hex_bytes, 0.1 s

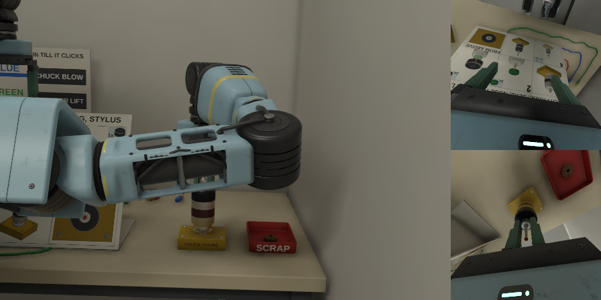R -36 244 966, 0 100 0, 94 0 -34, 19. L -444 93 944, 0 100 0, -100 0 0, 110. Base. Camera 1289, 1 18 98, 100 -4 0

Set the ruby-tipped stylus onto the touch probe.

800800800806806AC4FFF800800800800800800000800800800
